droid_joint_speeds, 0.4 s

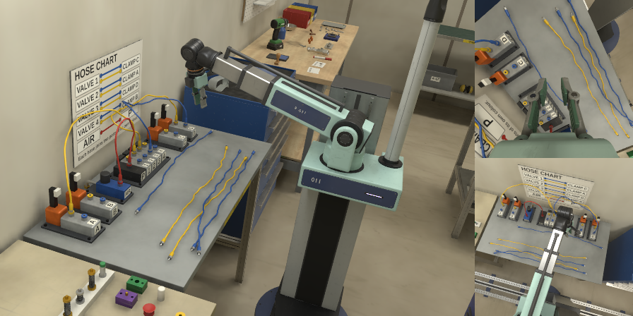R joints 94 104 91 93 -15 -110 -68, -42 -595 278, -23 13 -96, 50 87 0, 26. Torso joints 706. Base. Camera 1712 34 1020, -86 -22 -46, -30 94 12

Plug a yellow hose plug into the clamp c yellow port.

[-0.08, -0.15, -0.020, -0.020, -0.58, 0.28, -0.63, 0.73, 0.000, 0.000, 0.000, 0.000]
